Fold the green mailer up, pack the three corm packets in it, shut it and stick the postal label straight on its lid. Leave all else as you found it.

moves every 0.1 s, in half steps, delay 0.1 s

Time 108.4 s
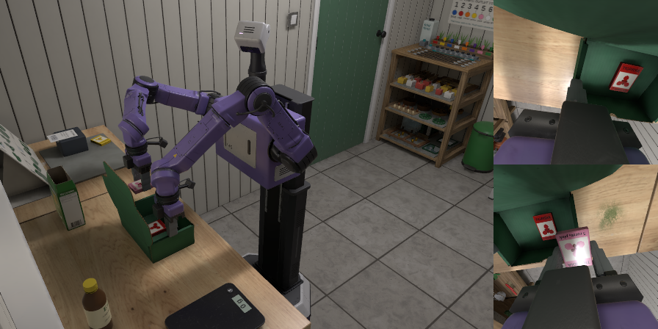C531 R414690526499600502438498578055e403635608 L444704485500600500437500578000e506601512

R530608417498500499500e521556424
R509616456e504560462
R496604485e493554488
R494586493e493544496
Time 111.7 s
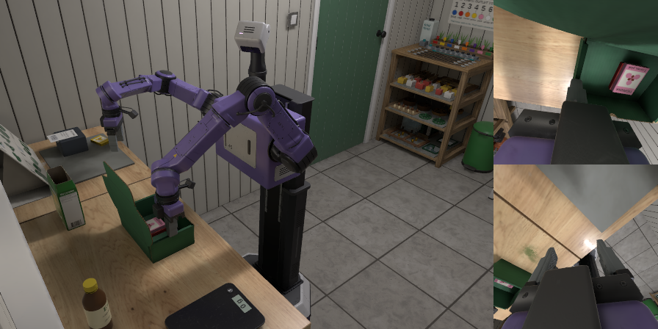C531 R370689602499600499500501600076e410650674 L444704485500600499437500578000e506601512

R401500649502546499500
R403500648502546499504
R403502648502546501500
R403502648502546501500
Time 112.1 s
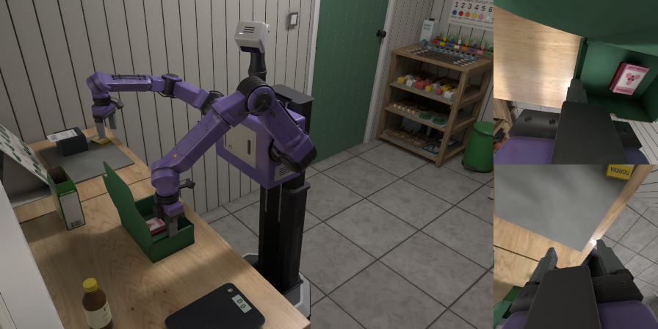C531 R353689629500600500528500596081e415655680 L444704485500600500437500578000e506601512

R403506648502542501500
R408516643502536501500
R424544618502524501500e480496480
R445568587
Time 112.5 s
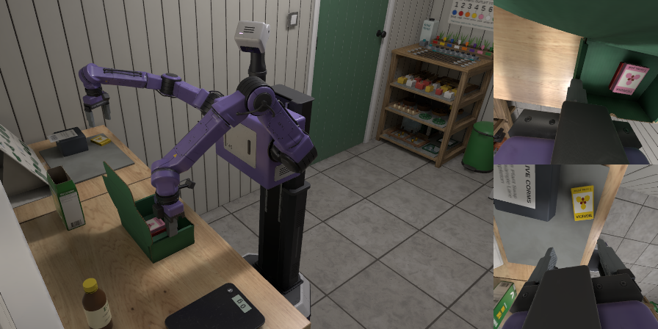C531 R337689655500600499552501586081e414654679 L444704485500600500437500578000e506601512

R468582550
R481576524
R491552506
hold
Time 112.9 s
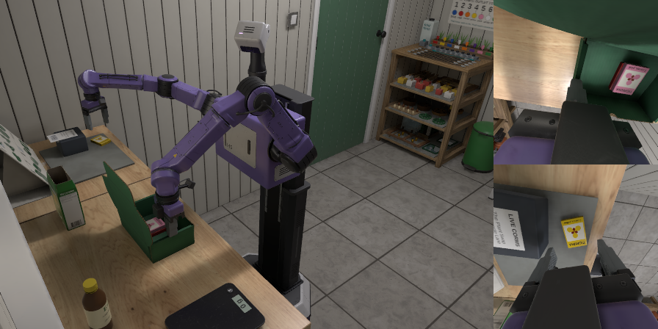C531 R330702667500600500556500583081e412655677 L444704485500600499437500578000e506601512

hold
R497502497502500499500
hold
hold
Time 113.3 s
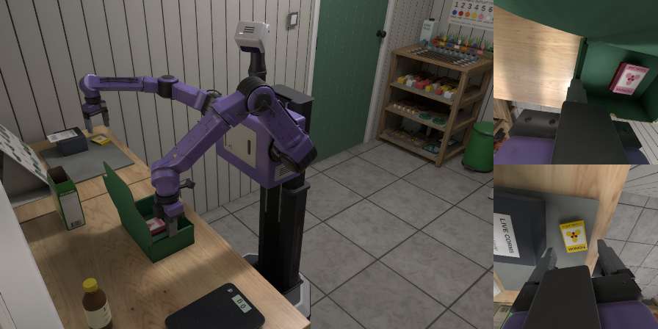C531 R329705667499600500556500583081e412656677 L444704485500600500437500578000e506601512

R494524493
R494546491
R494568493
R497570495
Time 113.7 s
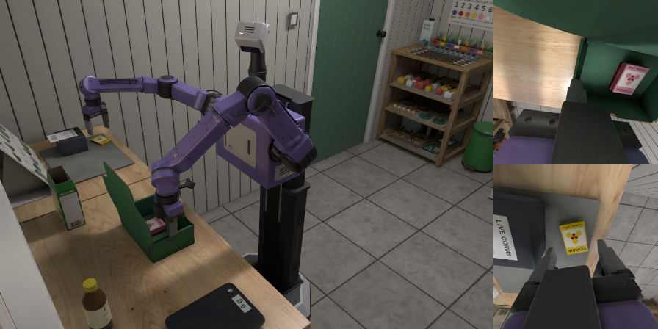C531 R329708667500600501556500583081e412656677 L444704485500600500437500578000e506601512

R497560497
R497542497
R497522497
hold
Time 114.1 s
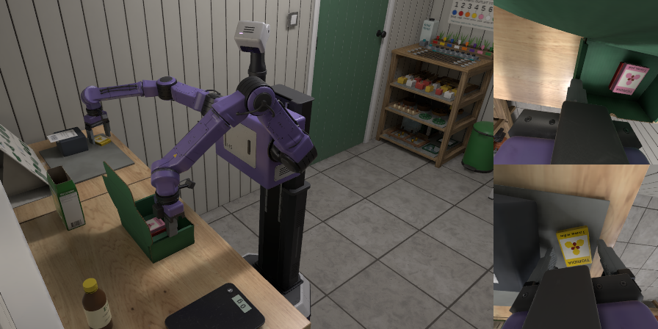C531 R329719666500600501556499583081e412658676 L444704485500600500437500578000e506601512

R497502497
hold
R497502497500500500467
hold
hold
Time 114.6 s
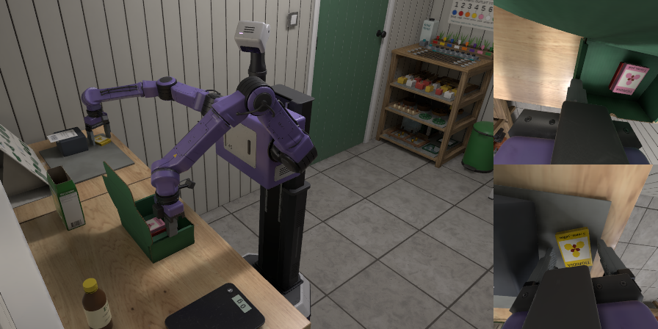C531 R329720667499600501556500583081e412658677 L444704485500600500437500578000e506601512

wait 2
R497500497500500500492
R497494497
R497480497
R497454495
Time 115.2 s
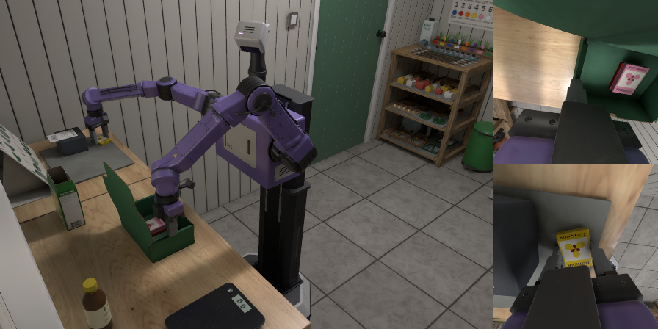C531 R329719667499600500556500583055e412658677 L444704485500600500437500578000e506601512

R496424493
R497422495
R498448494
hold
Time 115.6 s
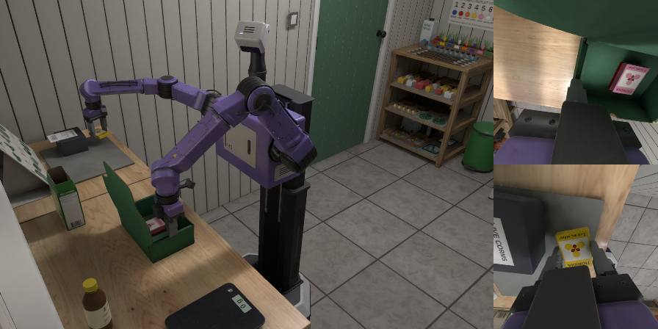C531 R329708666499600500556501583055e412656677 L444704485500600499437500578000e506601512

hold
hold
hold
R497472497
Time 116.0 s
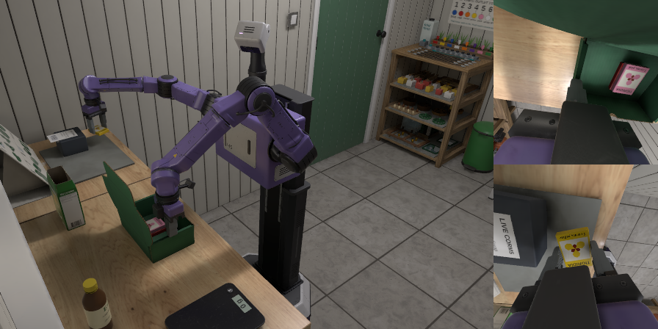C531 R329706666499600500556500583055e412656677 L444704485500600499437500578000e506601512

R499438490
R517408462
R540402427501498498500
R564430390501488498500
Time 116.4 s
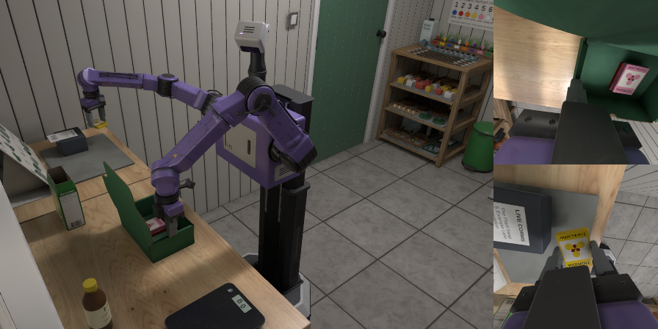C531 R331695663499600500556501583055e412654677 L444704485500600499437501578000e506601512

R578466365501476498500
R586496351501464498500
R591506345499458496500
R593506345499456496500
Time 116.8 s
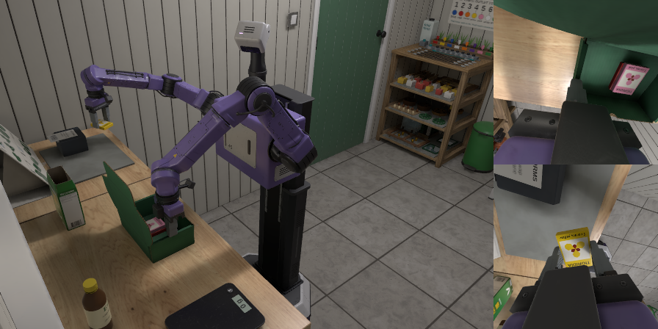C531 R345688641498600501543500590055e415655680 L444704485500600499437500578000e506601512

R593504347499454496500
R591504345499454498500e479480475
R591504345499454498500e468474459
R590506343499454496500
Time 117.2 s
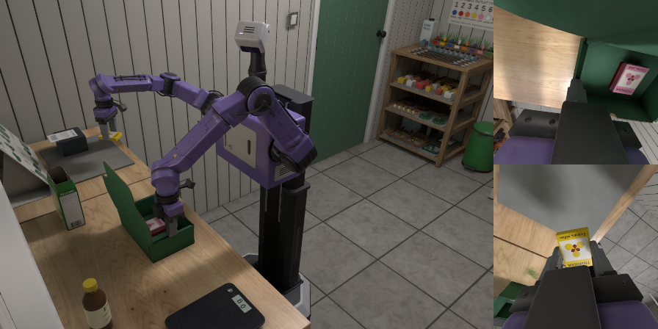C531 R362688614498600501516499599055e413653678 L444704485500600499437500578000e506601512

R590506343499454496500
R590506343499454498500
R590508343499454498500e457458408
R591508345499454498500e460460397
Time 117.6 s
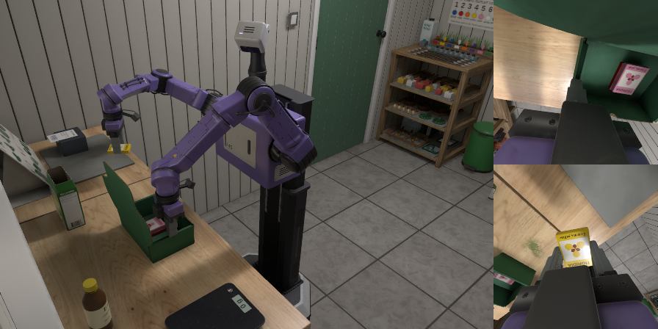C531 R378688588499600501489499599055e407646667 L444704485500600499437500578000e506601512

R591508347499454498500e463466386
R591506347498454499500e473464375
R589506346498454499500e480472365
R586506342498454499500e490480354
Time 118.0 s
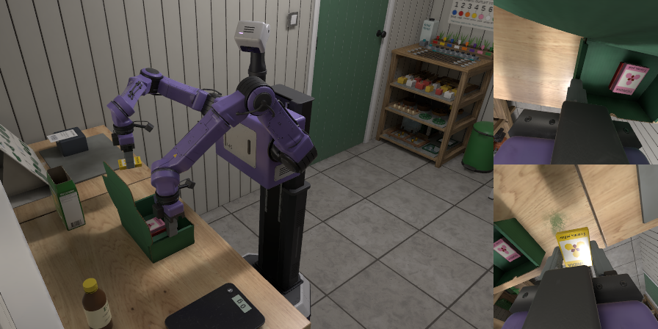C531 R395689562499600501461498592055e400639647 L444704485500600500437500578000e506601512

R586506340499456498500e500488347
R583506337499466498500e515490341
R580508336498478499500e530498341
R573526342e540512348
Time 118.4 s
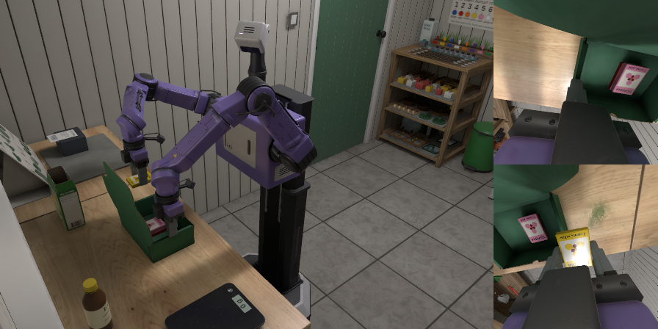C531 R411689534499600502441498580055e400635620 L444704485500600500437500578000e506601512

R564550354e544528364
R540584394e531546400
R518604435e513558441
R501606473
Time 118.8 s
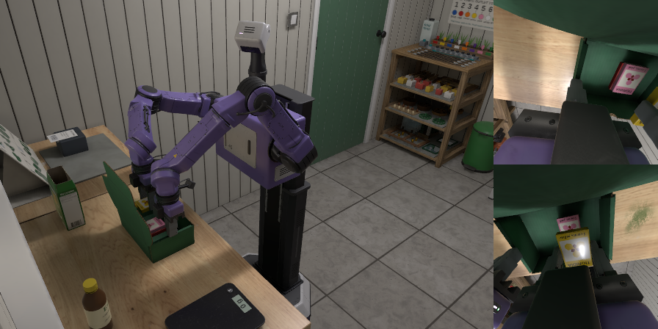C531 R421698512499600502438498579055e408638595 L444704485500600500437500578000e506601512

R495590489
R495568495
R497548495
R497528497
